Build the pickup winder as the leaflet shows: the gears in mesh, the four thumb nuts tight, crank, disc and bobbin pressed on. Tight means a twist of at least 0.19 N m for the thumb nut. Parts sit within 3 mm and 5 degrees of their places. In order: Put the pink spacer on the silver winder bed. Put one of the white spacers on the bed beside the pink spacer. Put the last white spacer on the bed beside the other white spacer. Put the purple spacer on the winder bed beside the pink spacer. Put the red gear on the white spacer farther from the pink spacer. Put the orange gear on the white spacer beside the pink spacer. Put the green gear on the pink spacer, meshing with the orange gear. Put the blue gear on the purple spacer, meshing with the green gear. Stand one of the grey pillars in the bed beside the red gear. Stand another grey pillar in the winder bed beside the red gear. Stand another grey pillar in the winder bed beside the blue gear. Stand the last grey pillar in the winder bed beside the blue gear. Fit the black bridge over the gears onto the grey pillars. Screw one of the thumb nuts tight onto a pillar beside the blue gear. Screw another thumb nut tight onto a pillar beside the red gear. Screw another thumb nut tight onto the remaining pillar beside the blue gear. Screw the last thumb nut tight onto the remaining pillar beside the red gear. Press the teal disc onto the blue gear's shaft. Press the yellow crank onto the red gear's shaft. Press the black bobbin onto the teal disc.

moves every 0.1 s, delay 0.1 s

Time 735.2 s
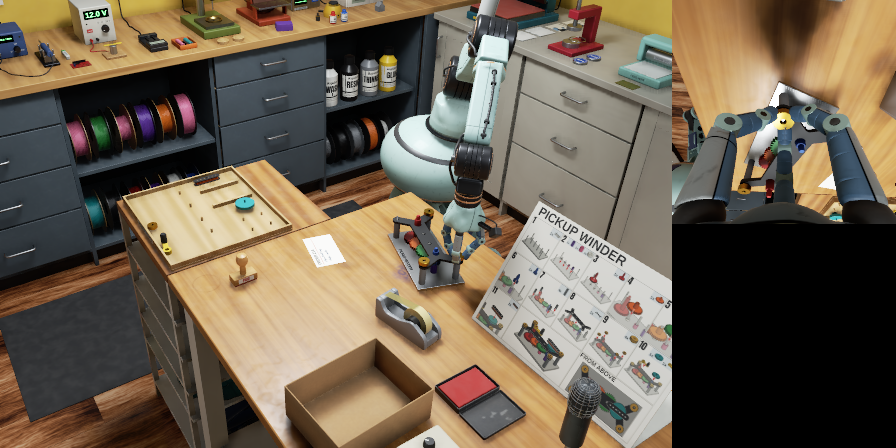C534 R578735566499600501401499489015t500484646i513507646m487509646e597631639

R500500499500526501500t500520489i475488484m522484484
R500500499500527500500t500522488i472489482m523481482
R500500500499527500500t500517492i478495488m517482487
R500500501499527500500t500516492m515480487
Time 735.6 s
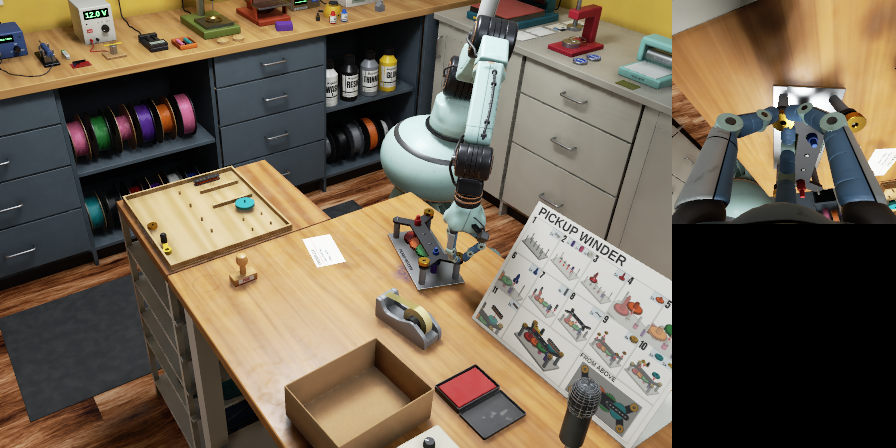C534 R578735566499600501404498528012t500486646i512502645m490513646e597631639

R500500502500527500500t500515492i481500491m513478488
R500500502500521500500t500515492i481501491m513476487
Rt500516491i481503491m513474485
Rt500517491i482496489m518481486
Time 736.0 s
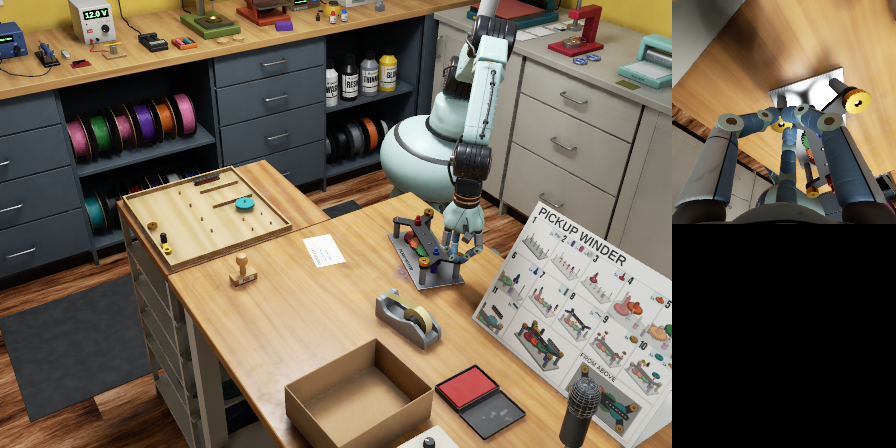C534 R577735565499600501419499558010t500486646i509499643m491513646e597631639

R502500503501500500500t500516492i483496490m517482487
hold
Rt500515492i483498491m513481489
Rt500514493i484499492m512481490
Ri485499492m511482490
Rt500513493i485500493m510482491
Ri486500493
Rt500512494i486500494m509482492
hold
Ri486501494
hold
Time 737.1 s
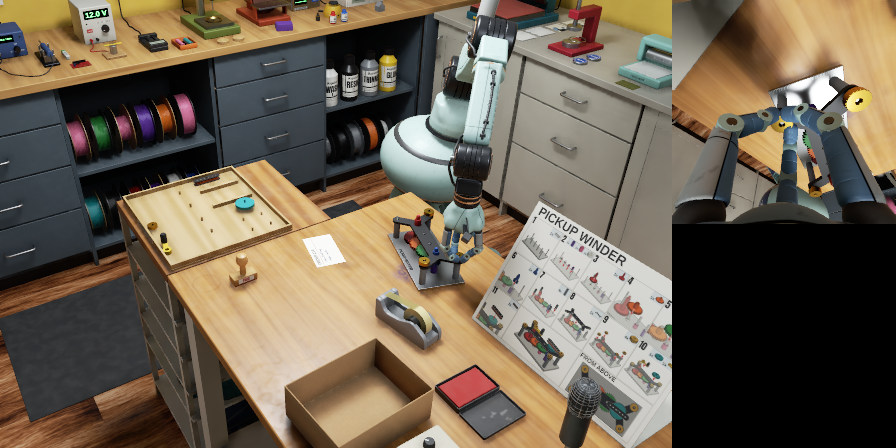C534 R577735565498600501419498559011t500486646i510499644m492514646e597631639

Rt500511494i487501494m508482492
hold
Rt500506497i494500497m505493496
R502500502t500501500i499500500m501500500
Rt500498500i502501500m498501500
Rt500496500i503502500m496501500
Rt500490500i509509501m489502500
Rt500488500i512512502m486500501
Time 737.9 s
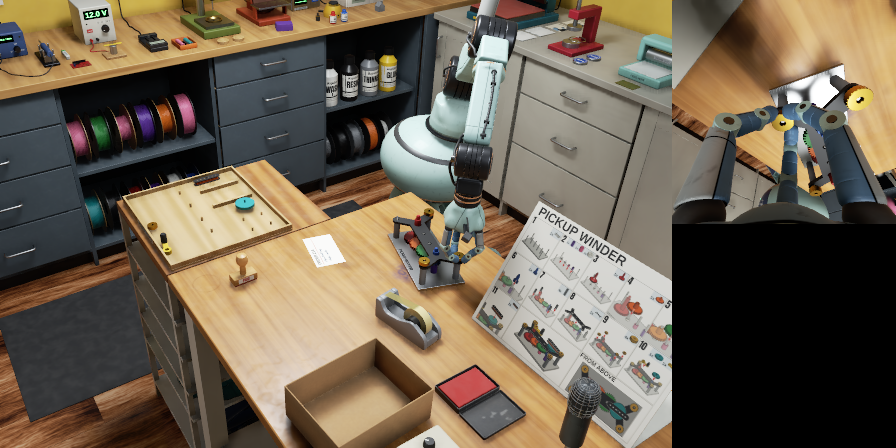C534 R578735566499600501419498559017t500483646i514499644m490516646e597631639

Ri511514502m487499501
Rt500497500i504507501m494498500
Rt500501500i500503501m498498500
hold
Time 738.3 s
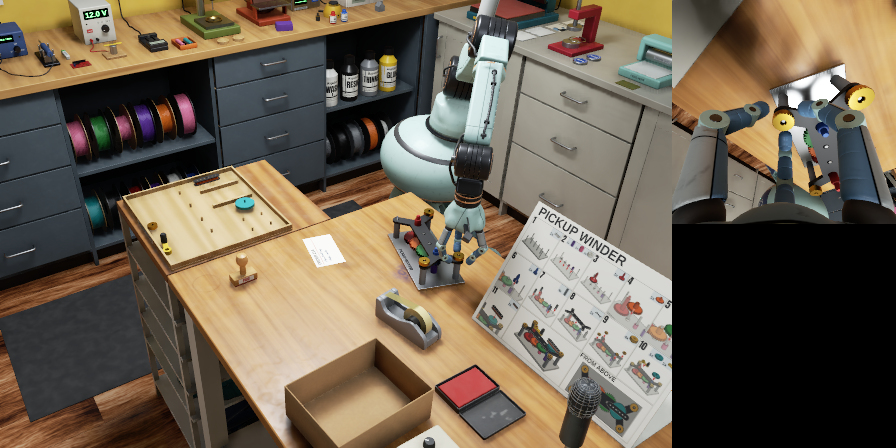C534 R578735566499600501419498558038t500473646i524513646m477515646e597631639

Rm500499500
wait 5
R500500500500496500500
R500500500500492500500
R500499500500487500500
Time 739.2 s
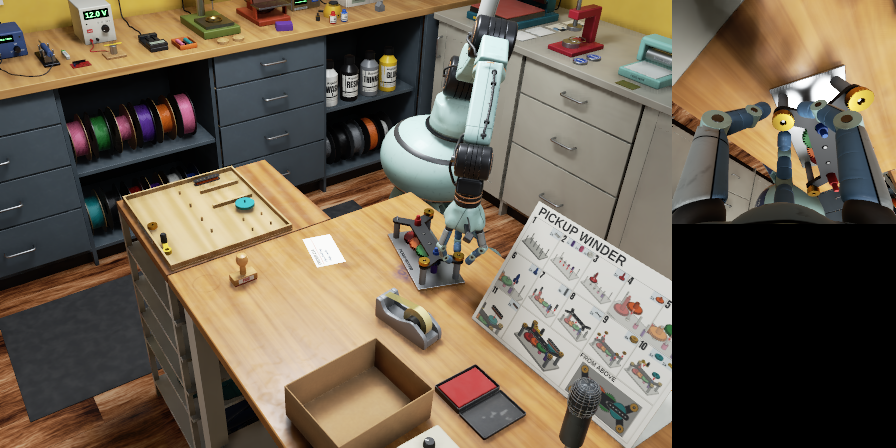C534 R578735566499600501416498555037t500474646i523513647m477514646e597631639

R500499500500483500500
R500500501500481500500
R500500501500480500500
R500500500500480500500
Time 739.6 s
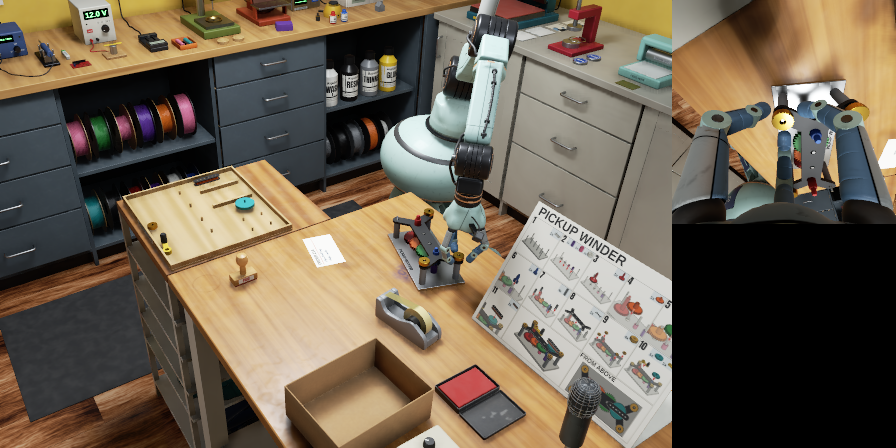C534 R578735566498600501405498532037t500474646i523513647m477514646e598631639

R500500500500481500500
R500500500500481500500
R500500500500481500500
R500500500500480500500
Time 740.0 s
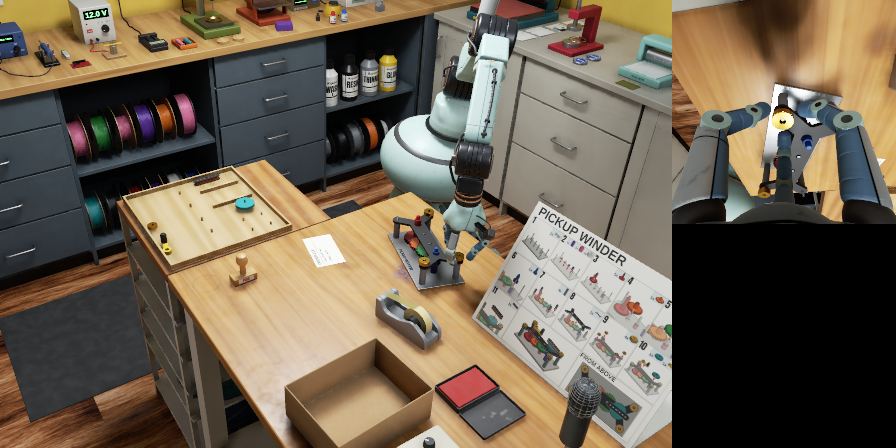C534 R578735566498600500400498503037t500474646i523513647m477514646e598630640

R500500500500482500500
R500500500500489500500
hold
hold
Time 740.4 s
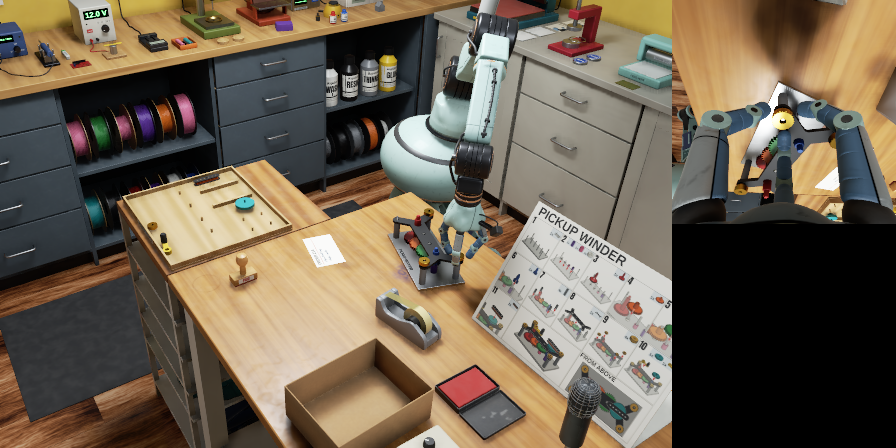C534 R578735566498600500402498482037t500474646i523513647m477514646e598630640

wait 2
Rt500511500i489494500m510494500
hold
Rt500508500i495498500m507495500
Rt500503498i496498497m503498497
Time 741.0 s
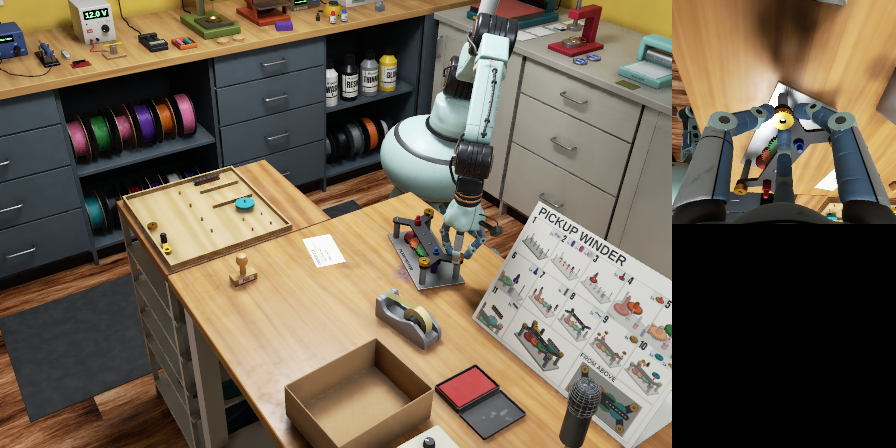C534 R578735566498600500402498482021t500481647i515509647m484510647e598630640

Rt500511495i486492492m513492493
Rt500513494i484491492m515491492
R500499500i486492493
Ri486492493
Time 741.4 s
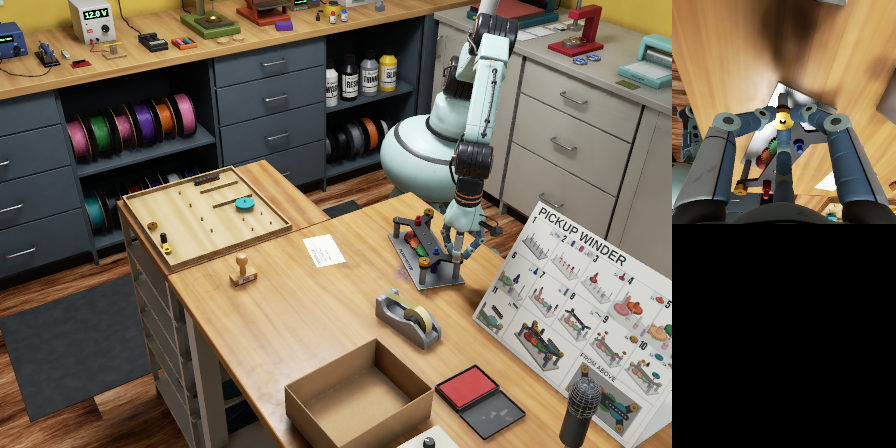C534 R578735566498600500402498482016t500484646i513508646m486508646e598630640

Rt500513494
Ri485491492m515492492
Ri485491491m515491492
R500499500500505500500t500514494i484491491
R500500500499513500500i484490490m516491491
R500500500499519500500t500514493i483490490m516490490
R500499500500522500500
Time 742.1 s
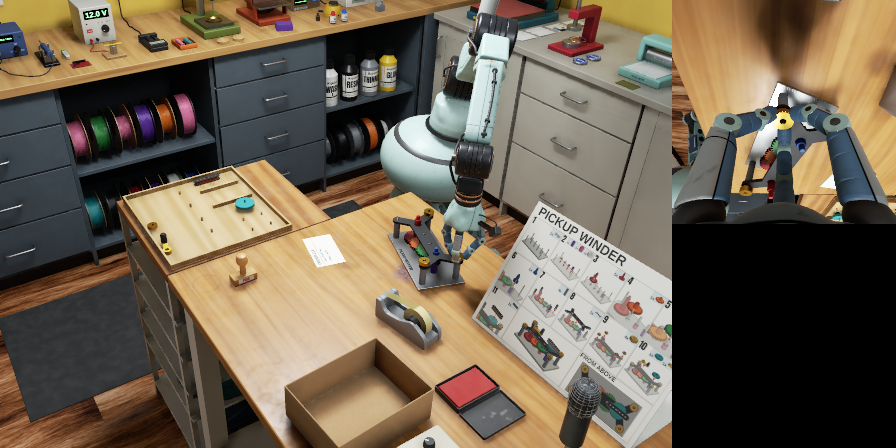C534 R578735566498600500400498491016t500484647i514507646m486509646e598630640

R500500500500522500500t500516492i479491488m516486489
R500500500499521500500i478493487
R500499501499521500500t500514493i481496490m512484491
R500500501500521500500t500512494i483499492m509484492
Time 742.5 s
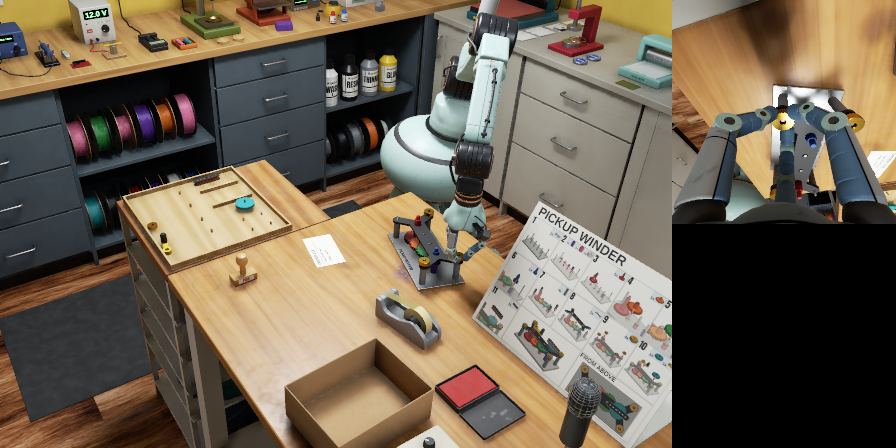C534 R578735566498600499404498527015t500484646i514503646m489512646e598630640

R500500501500521500500t500514493i480499491m510481491
R500499501500522500500t500516492i478499489m511479489
R500499501500517500500i476500489m511477489
R501500502500508500500t500517491i478501489m511475488
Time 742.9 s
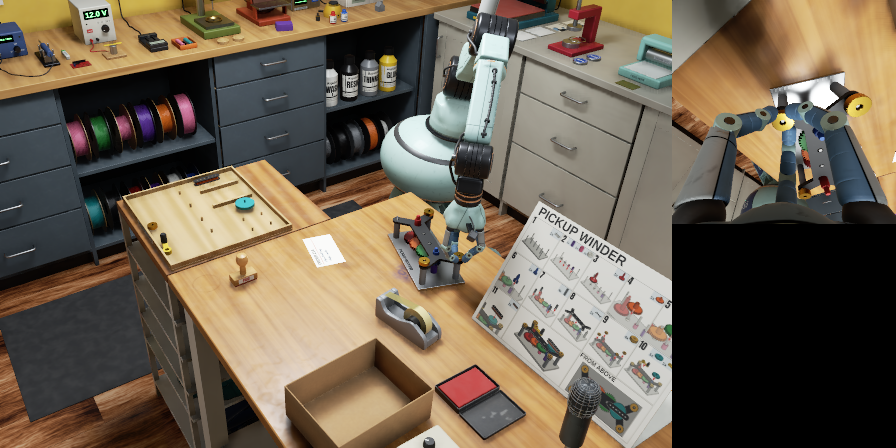C534 R577735566498600500416498555015t500484646i512503645m490514646e598630640

R502500502i480500490m510474488
hold
hold
Ri481501491m510473488
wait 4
Ri481501491
hold
hold
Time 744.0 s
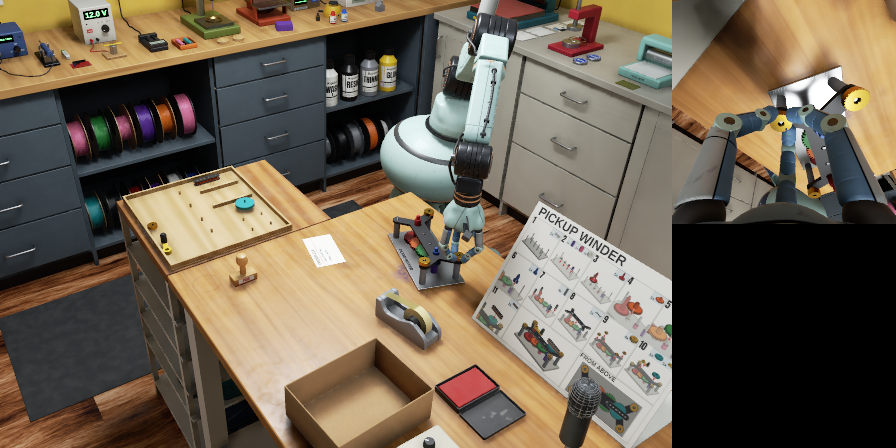C534 R577735565498600499418499558014t500484646i511506645m489514646e598630640

Rt500509496i491499496m506486495
Rt500501500i500499500m501500500
Rt500498500i502500500m498501500
Rt500496500i503502500m496501500
Rt500492499i507506499m490501500
Rt500491499i509508500m489501500
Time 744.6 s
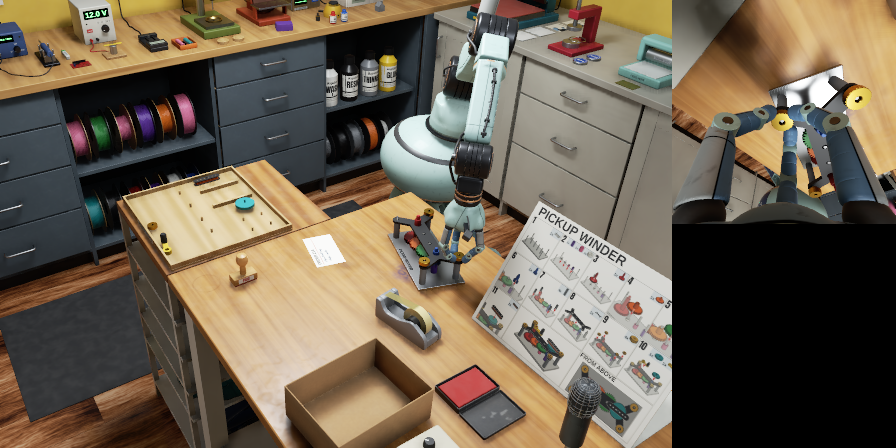C534 R578735566498600499419498558022t500480647i515506646m487516646e598630640

Rt500495500i509508500m491498500
Rt500499500i504503501m496497500
Ri500500501
Rt500501500
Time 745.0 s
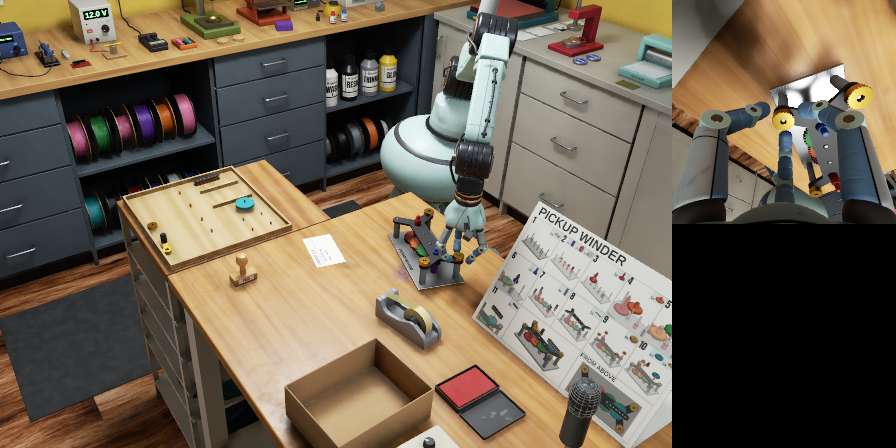C534 R578735566498600500419498558037t500474646i523513646m477514646e598630640

hold
hold
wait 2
R500500500500497500500
R500500500500492500500
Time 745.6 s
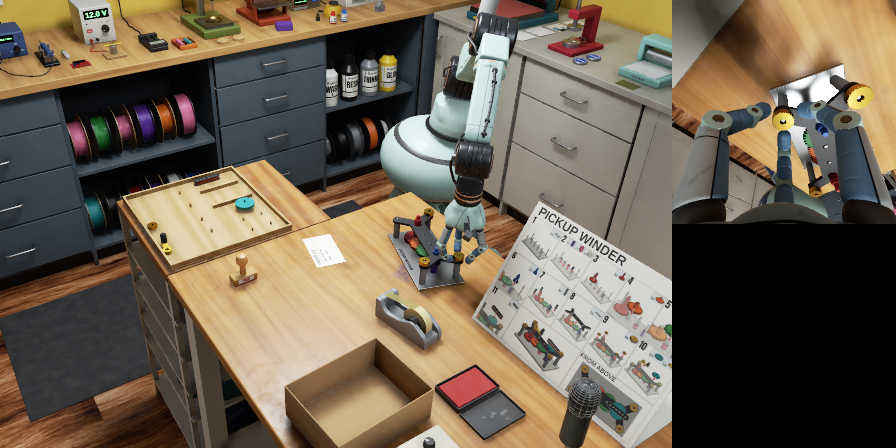C534 R578735566498600500418498558035t500475646i522513647m478513646e598630640

R501500500500486500500
R501499500500482500500
R500499500500480500500
R500500501500480500500
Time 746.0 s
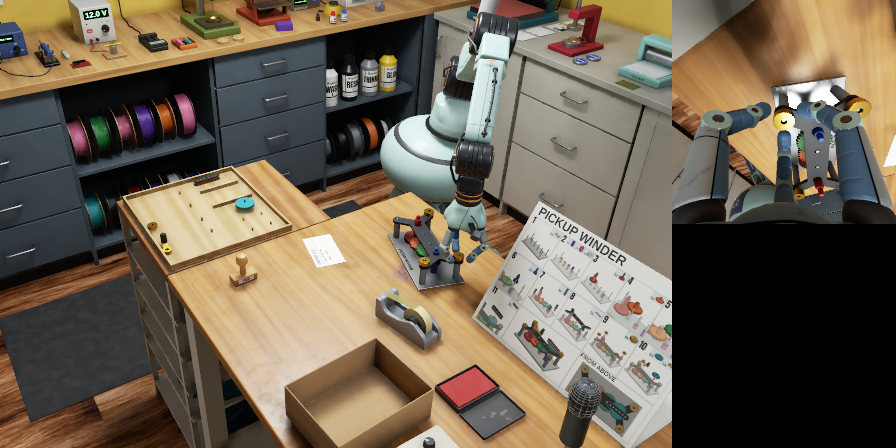C534 R578735566498600499406498534035t500475646i522513647m478513646e598630640

R500500501500480500500
R500500500500482500500
R500500500500489500500
R500500500500496500500
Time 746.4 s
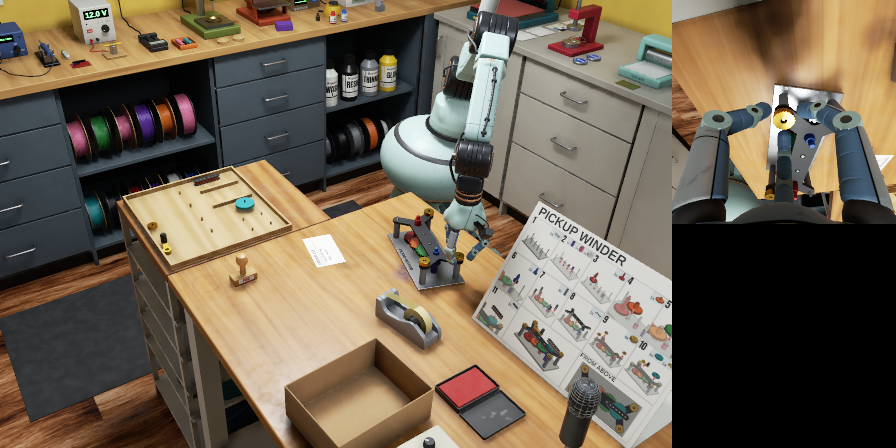C534 R578735566498600499401498511035t500475646i522513647m478513646e598629640

hold
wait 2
Rt500511500i490494500m509494500
hold
Rt500505500i495497500m509495500
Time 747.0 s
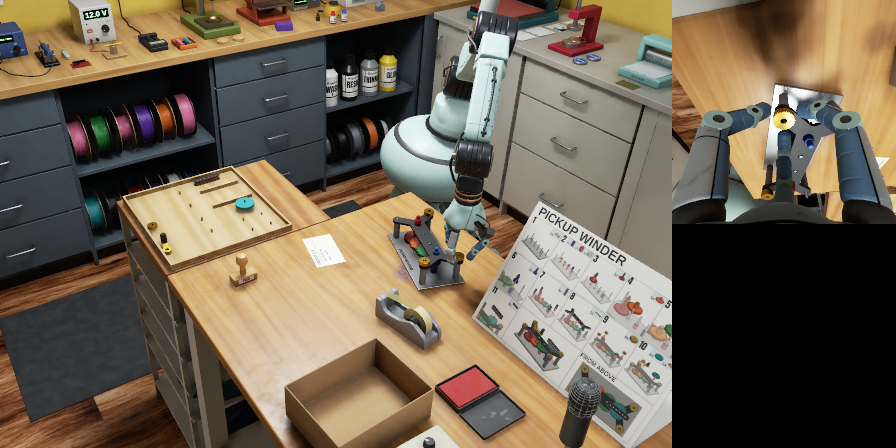C534 R578735566498600499401498510031t500477647i520512647m479512646e598629640

Rt500502499i498499499m501500500
Rt500511495i486492492m512493493
Rt500520490i476486484m522487485
hold
Rt500519490
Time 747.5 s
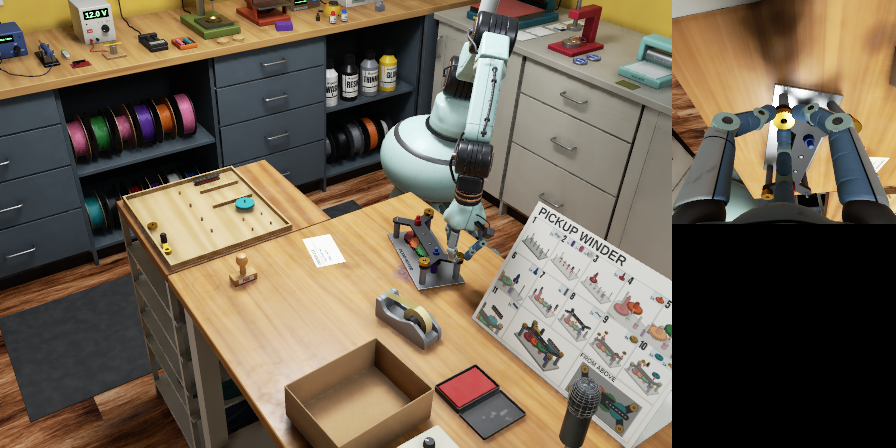C534 R578735566498600499401498510020t500483646i515508646m484510646e598629640

Ri477487485m522487486
Rt500519489i476487484m522486485
Rt500520489i475487484m523486484
Rm523485484
Rt500520489i474486483m524485483
R500499501500504500500t500521488i473486482
R500500501500511500500m525484482
R500500501500516500500t500523487i471485480m527483480
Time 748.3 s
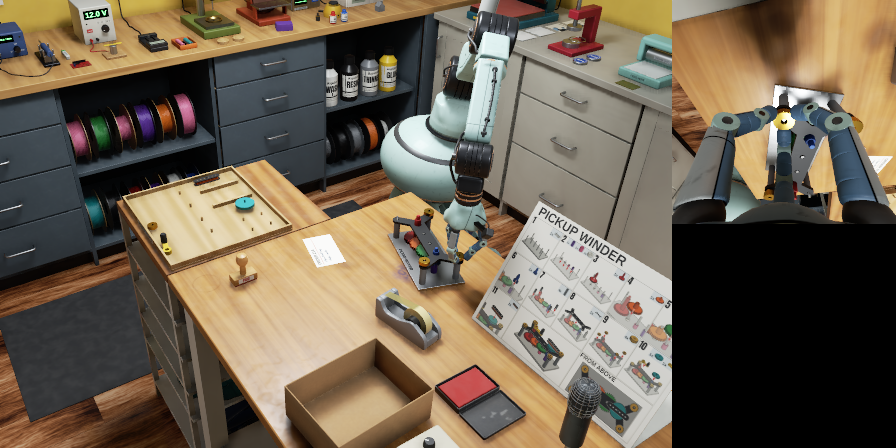C534 R578735566498600499402498518019t500483646i516508646m484509646e598629640

R500499501500517500500t500524486i469485478m529483479
R500499500500517500500m527482479
R500499500500517500500m526481480
R500499500499517500500
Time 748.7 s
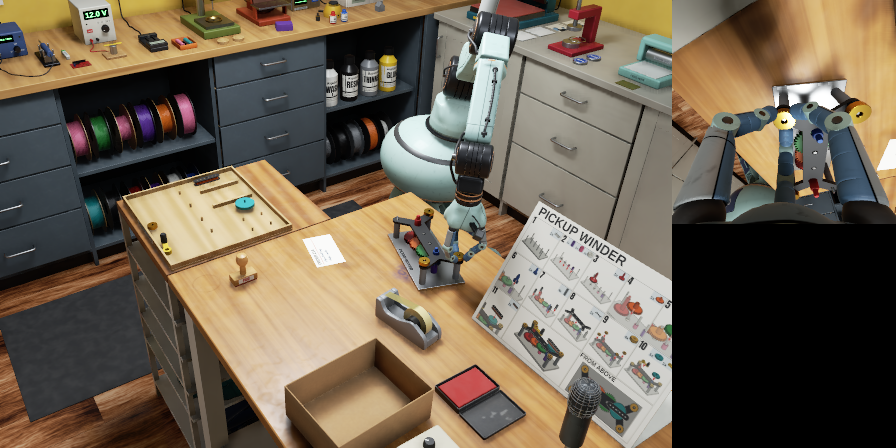C534 R578735566498600499408499539019t500483646i517506646m487511645e598629640

R499499501499518500500i467488478m524478480
R499499500500514500500
R499499500i465491477m521476480
R499499500500502500500i464492477
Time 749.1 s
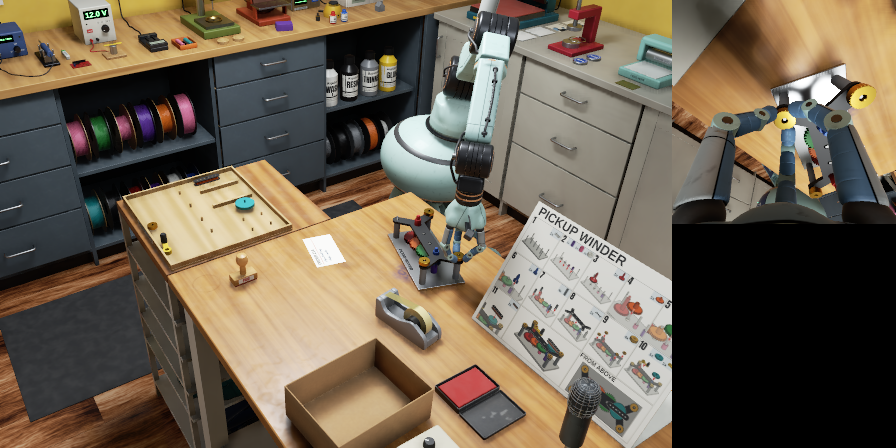C534 R578735566498600499418499558019t500483646i518504646m489513645e598629640

Ri464493477m519474480
hold
Rt501524486i463494477m519473480
hold
Rt501524486i463495477m519472480
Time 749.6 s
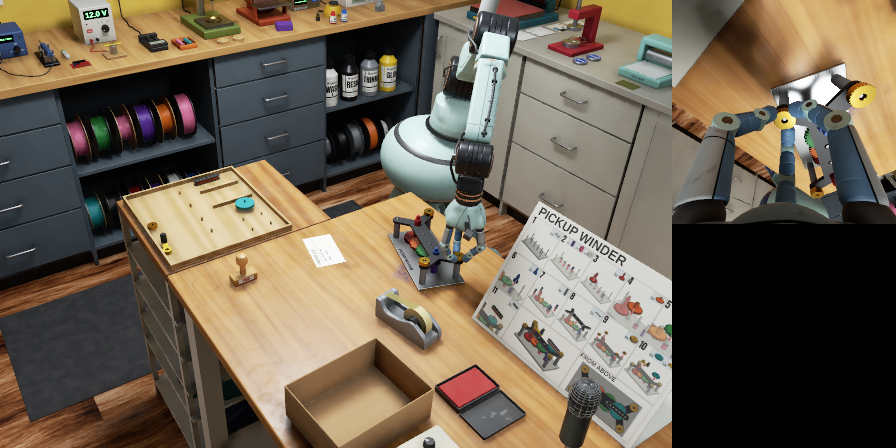C534 R578735566498600499419499558019t500483646i518504646m488512645e598629640

hold
hold
Rt501524486i463494477m519472480
hold
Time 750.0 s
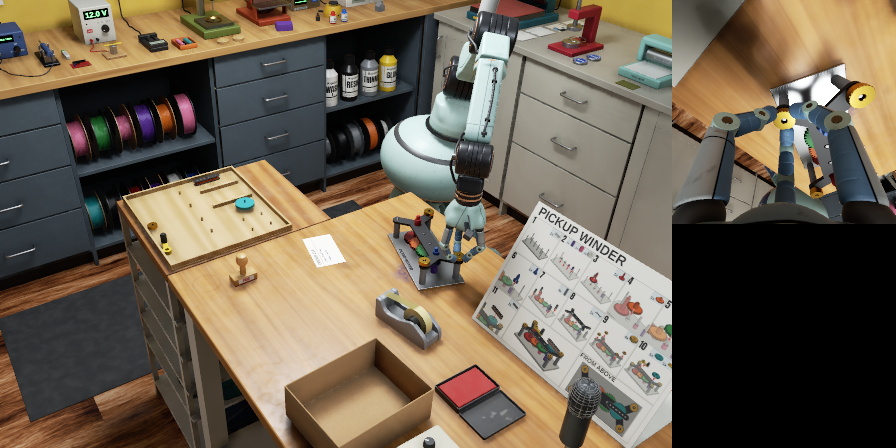C534 R578735566498600499418499558018t500483646i517505646m487511645e598629640

hold
Rt501513494i480495490m512485491
Rt500501500i500499500m501501500
Rt500498500i502500500m500502500
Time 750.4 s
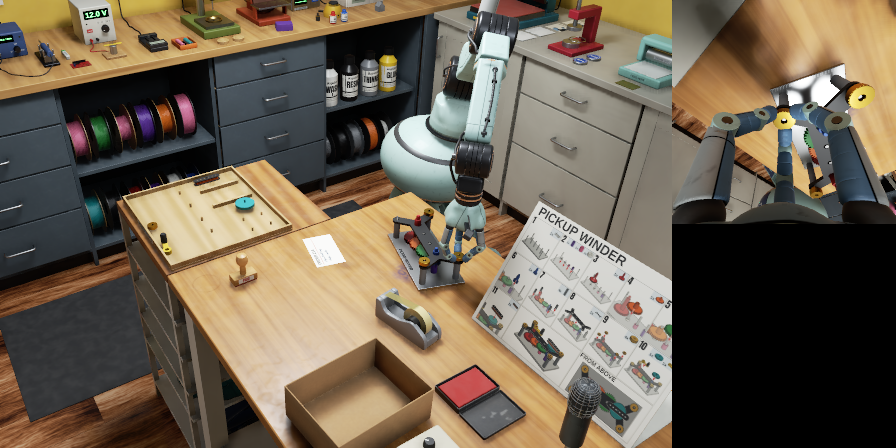C534 R578735566498600499418499558019t500482646i517506646m486510646e598629640

Rt500496500i503502500m498503500
Rt500494500i505505500m494502500
Rt500494499i504506499m493501500
Rt500497500i502505500
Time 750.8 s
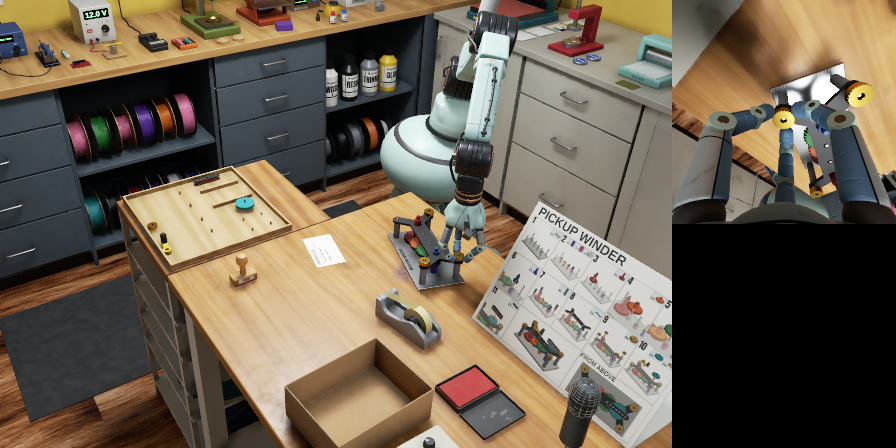C534 R578735567498600499419499558027t500478647i520508647m484513646e598629641

hold
Rm499500501
hold
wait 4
R500500500500496500500
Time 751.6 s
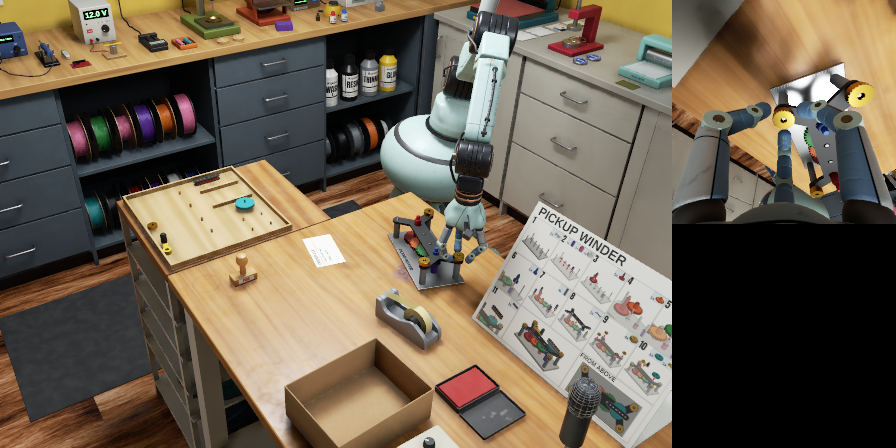C534 R578735566498600499419499558035t500475647i522513646m478513647e598629640

R500500500500491500500
R500500500500486500500
R500500500500481500500
R500500500500479500500
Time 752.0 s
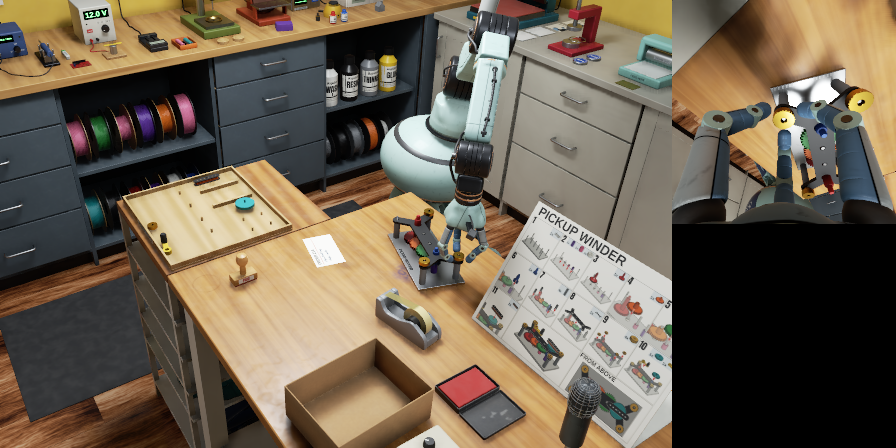C534 R578735567498600499412499548035t500475647i522513646m478513647e598629641

R500500500500479500500
R500500499500479500500
R500499499500480499500
R500500500500488499500
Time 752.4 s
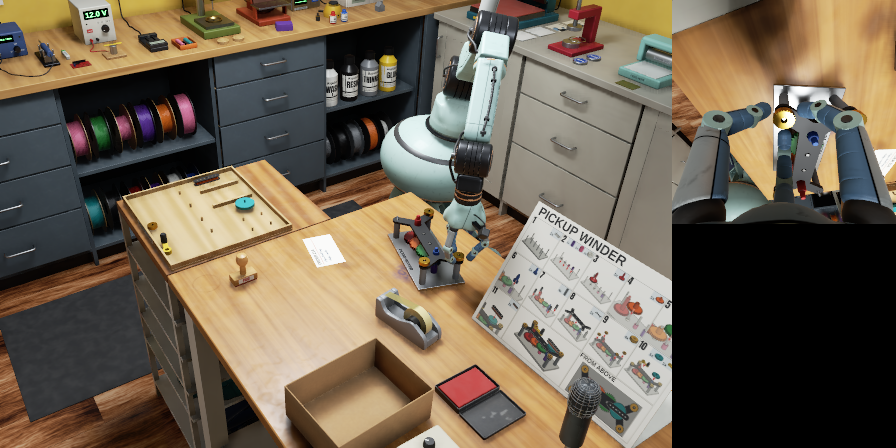C534 R578735566498600498402499518035t500475647i522513646m478513647e598629641

R500500500500496500500
hold
hold
hold
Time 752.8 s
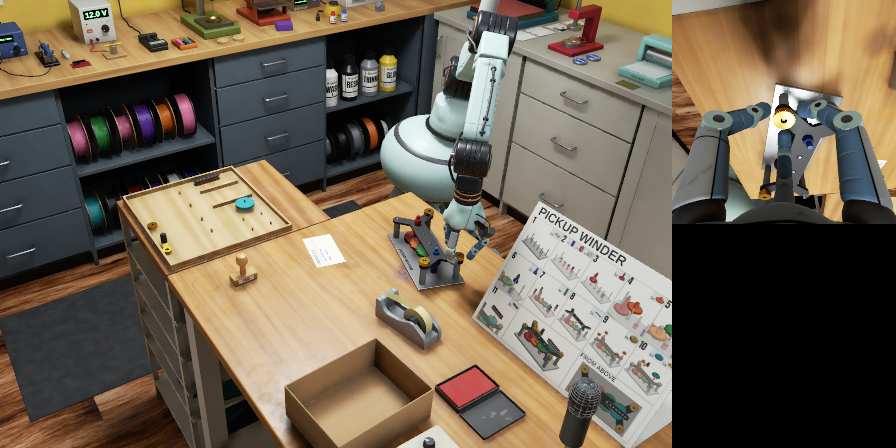C534 R578735566499600498400499507035t500475647i522513646m478513647e598629641

Rt500512500i490494500m511493500
hold
Rt500506500i495497500m505497499
Rt500505496i492496495m509495494
Rt500512492i484491489m517490488
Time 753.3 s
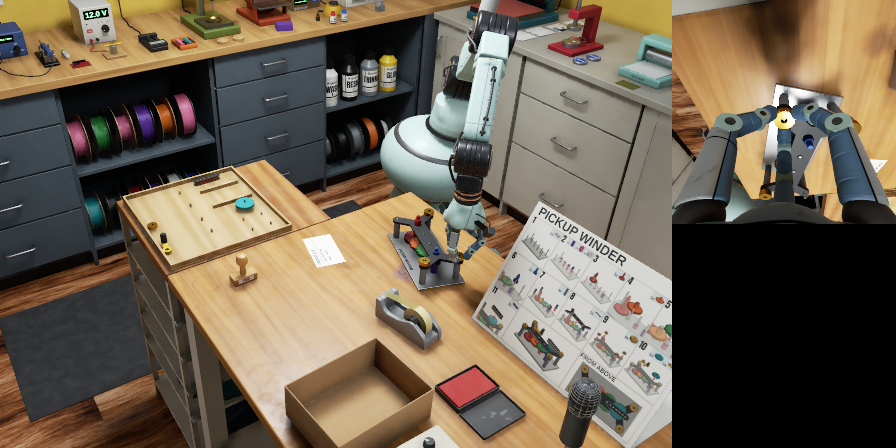C534 R578735566499600498400499507019t500483647i516509647m485509648e598629641

Rt500514491i481490487m519489487
Rm518489488
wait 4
R500497500
hold
Rt500515492i480490487m519488487
Rt500517491i478488485m522486485
Rt500519489i475487482m524485482
R500497500500501500500t500520488i474486481m526484480
R500497500500508500500
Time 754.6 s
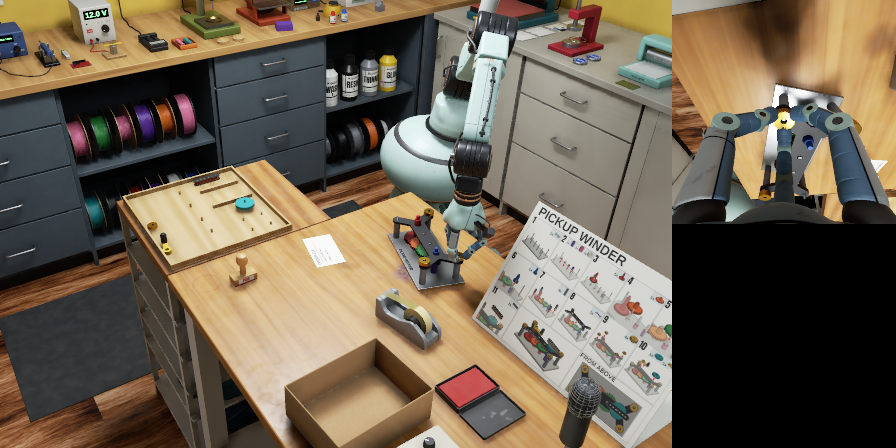C534 R578735566499600498400499508015t500484645i514507645m487508645e598629641

R501498500499515500500
R501498500499518500500
R500497499500519499500i472488481m523482481
R500498499500519499500
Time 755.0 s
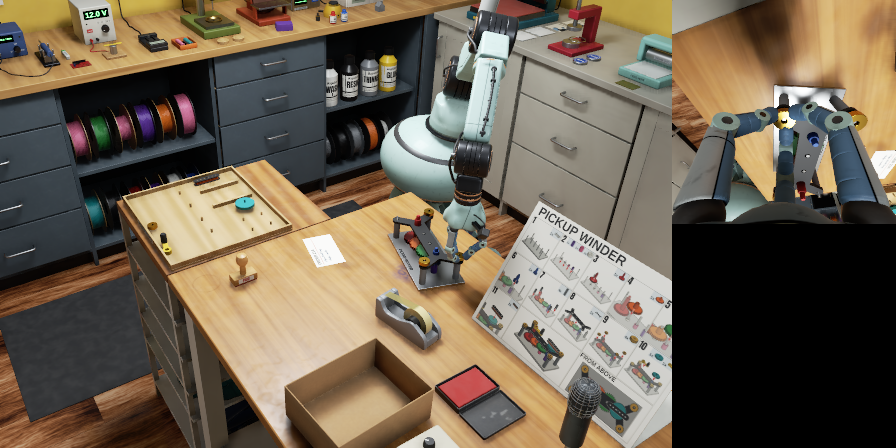C534 R578735566499600498403499525015t500485645i515505645m489510645e598629641

R500498500500517500500i472491482m522478481
R501498501500511500500
Ri472494482m521476480
Rt500519489i471495482m520474480
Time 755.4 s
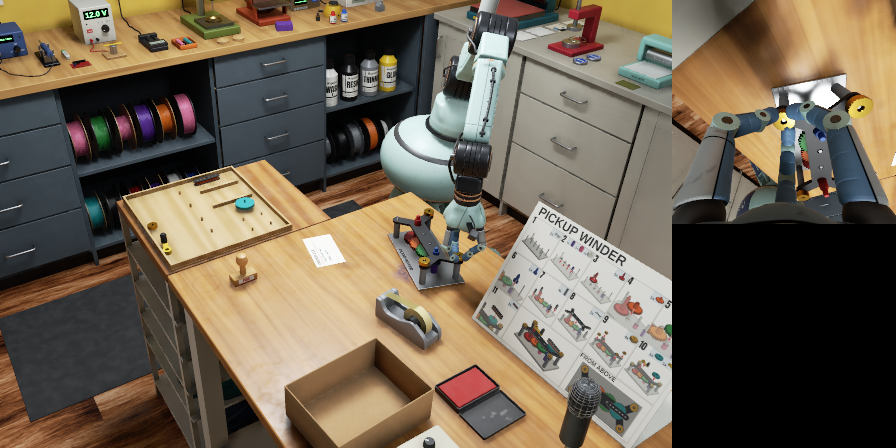C534 R578735566499600498412500547015t500485644i515502644m490513645e598629640

hold
Ri470496482m519473480
hold
Ri470497482m519472480
hold
Ri470498482m519471479
R501498501500502500500
R501498501500503500500t501520489i469499482m518470479
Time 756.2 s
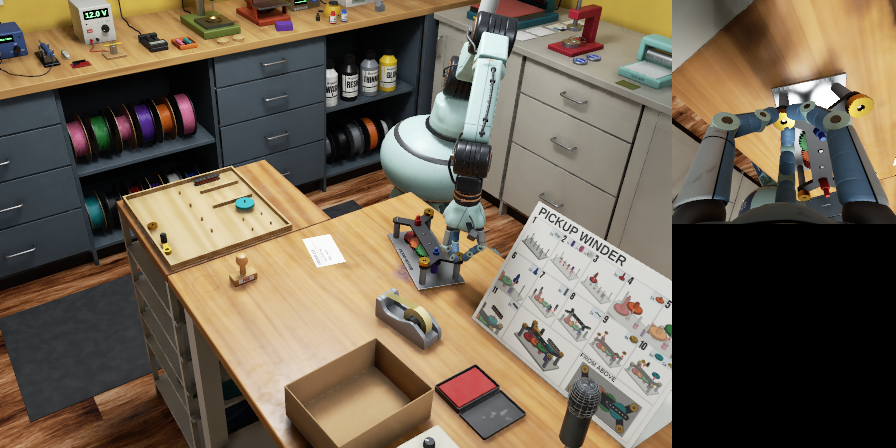C534 R578735566499600498412500547015t500485644i515503644m489512645e598629640

hold
hold
Rt501520489i469501482m517469479
R501498501
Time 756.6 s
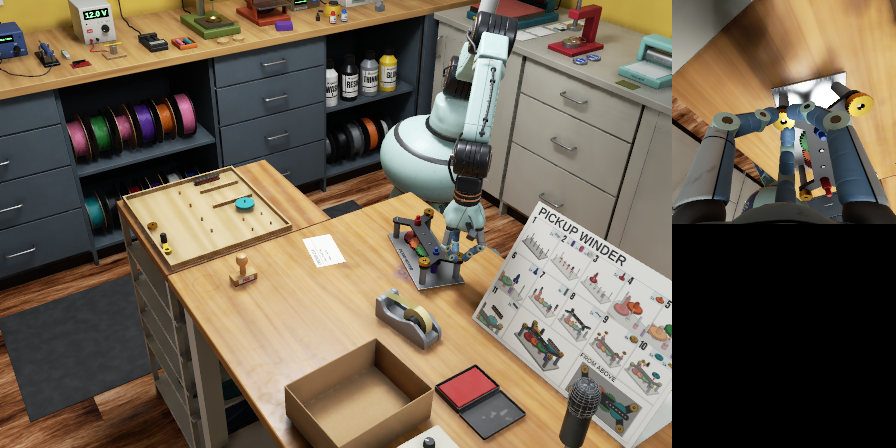C534 R578735566499600498413500549015t500485644i515503644m489512645e598629640

Rt501520488i469501482m517468478
Rt501521488i474493483
Rt501523486i488485490m520474479
R498501501500502500500t500516492i502486500m521503491
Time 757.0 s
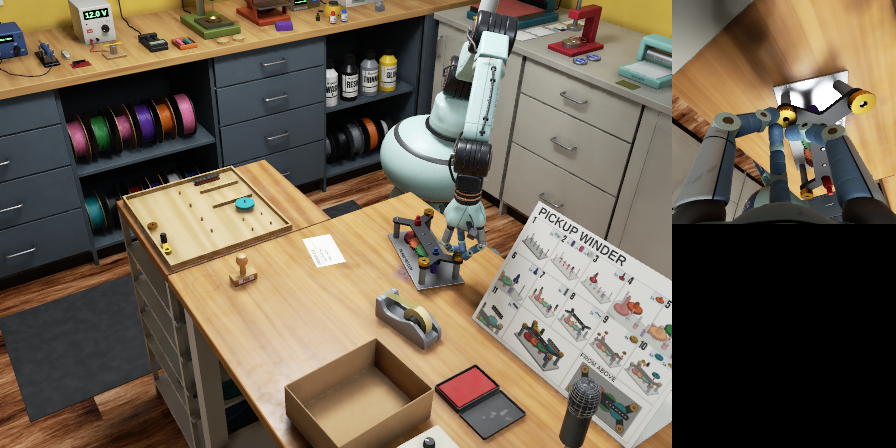C534 R579734566499600498413500549009t500490642i488507631m490491638e598629641

R498502501500503500500t500515492m523503490
Rt500494503i518500512m500515506
Rt500496503i516506511m495510507
Ri514505508m496509506
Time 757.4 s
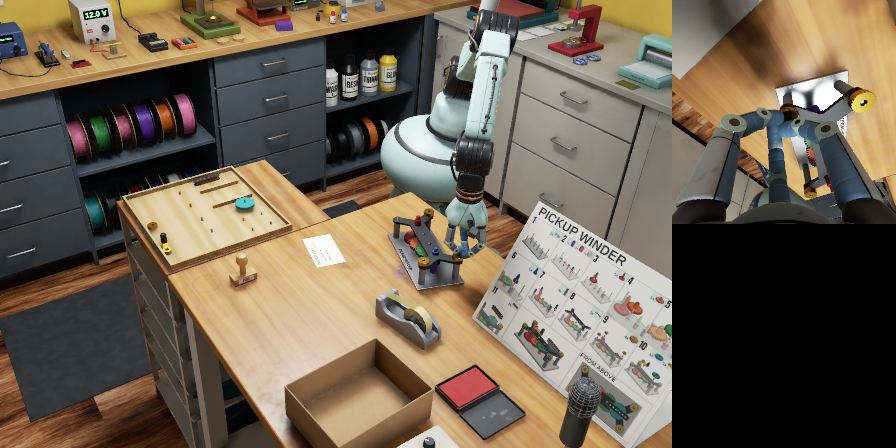C534 R579733566499600497414501551002t500491643i496504638m490493640e598629641

Ri512503506
Ri514503507m500506503
Ri514503507m500507503
R498505501501501500500t500498501i515504507m501507502
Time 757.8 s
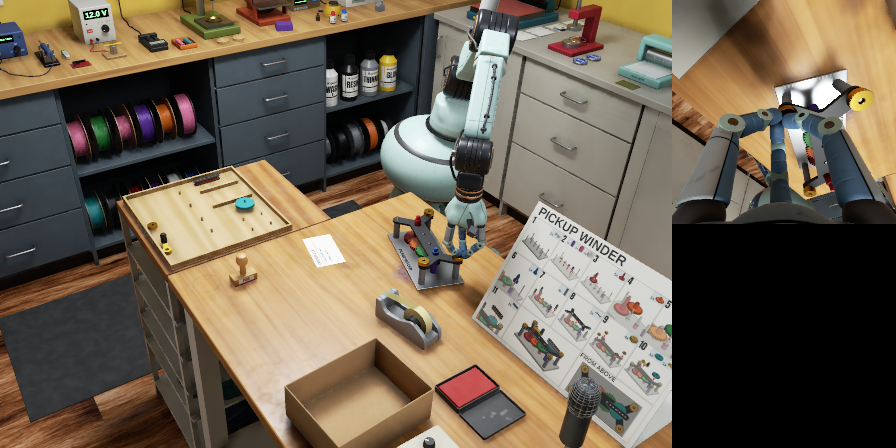C534 R579733566499600497414501552005t500489645i504504642m486500646e598628641

R498505500501502500500i516505508m503508501
R498506500501502500500t500498501i518506508m504508500
R498506500i519507508m505509500
Rt500498501i519508508
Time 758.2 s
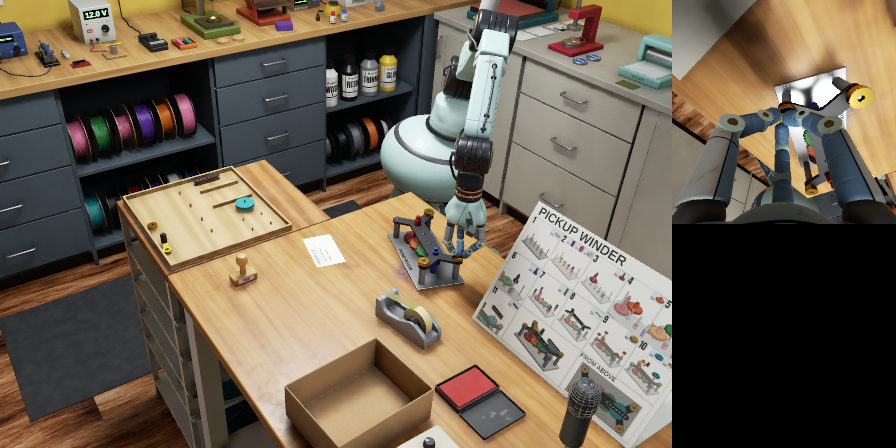C534 R579733566500600498416501554007t500487646i506503643m486506647e598628641

R498506499500500501500t500499501i520508508m504505499
Rt500499501i521509508m503502499
Ri521510509m503501499
Ri522511509m503500499
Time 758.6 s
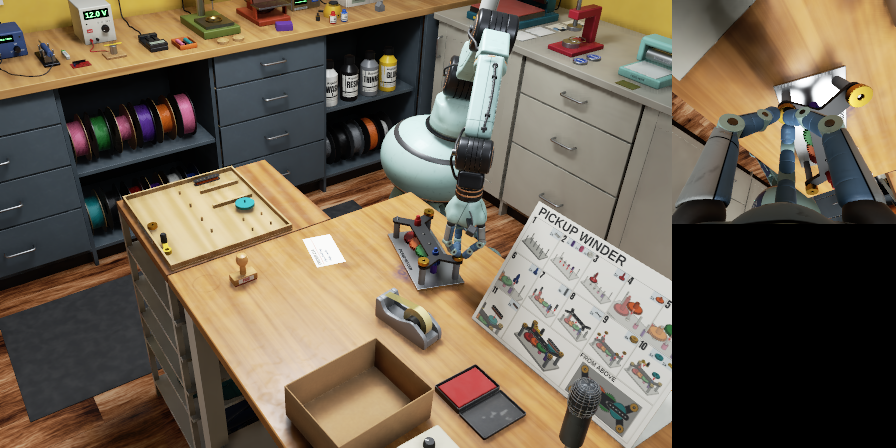C534 R579733566499600498416500554009t500486647i507503644m490512647e598628641

Ri523511509m503499499
R498507499500502500500i524512509
R497507499500503500500t500501500i525512509m503498499
Ri526513510m502497499
Ri526514510m502496499
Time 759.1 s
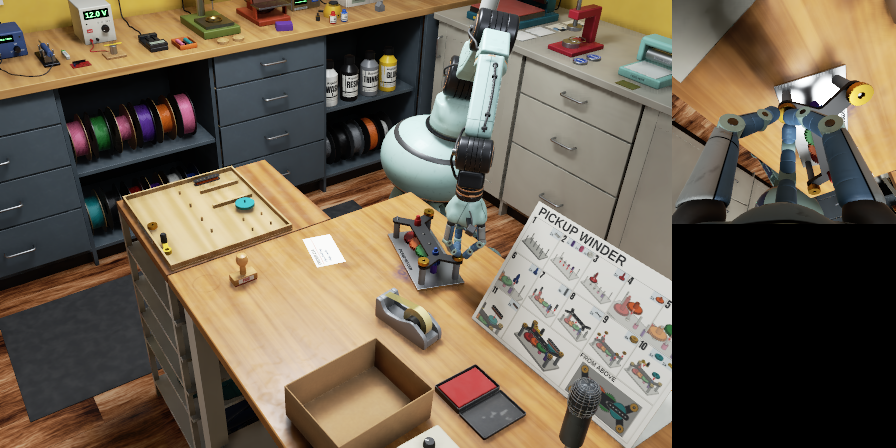C534 R579733566499600497417501556009t500486647i508503644m491513647e598628641

R498507499501500500500i527515509m501495499
Ri527515509m501495499
Ri528516509m500494499
R497508499m499494499
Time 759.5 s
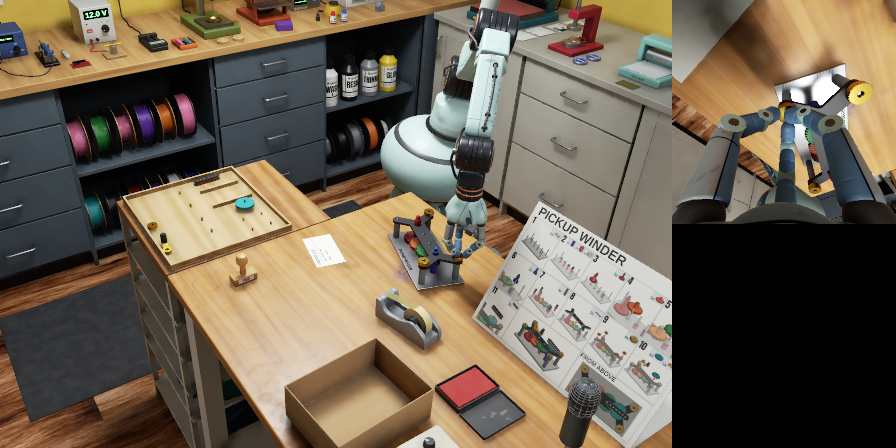C534 R579732567499600498417500556008t500487647i509504645m491509646e598628641

Ri528517509m499494499
R497508499500501500500i529518509m498493500
R497508499500503500500
Ri530519509
Ri530520509
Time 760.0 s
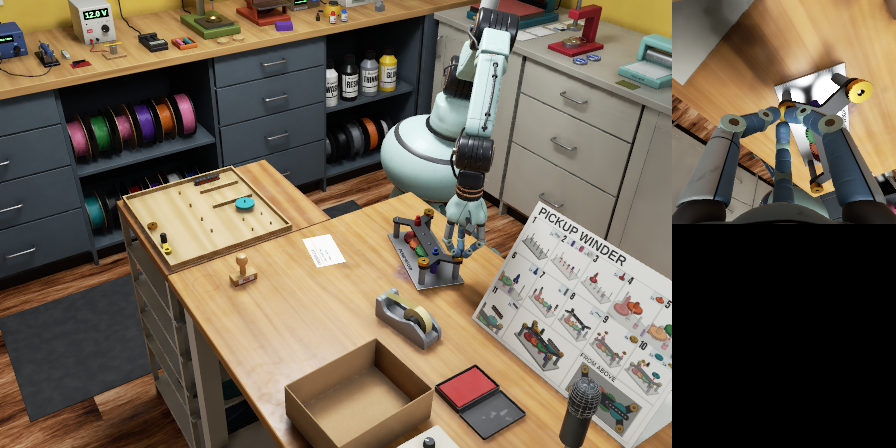C534 R579732566499600497419501558008t500487647i509504645m488504647e598628642

Ri531520509
Rm501500499
Ri532521508
Rm501501499
Rt500495500i537524507m497504500
R496508499t500488500i545529504m488509500
R496508499501500500500i548530502m489509500
Rm493506500
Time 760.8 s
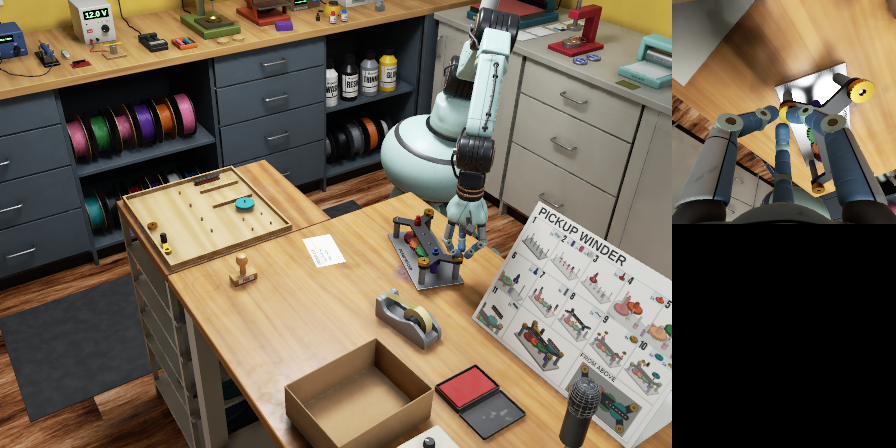C534 R579732566499600497419501558016t500482647i512507645m485507646e598628642

Ri500500498
Ri476485498
Ri472482498
Ri482488498
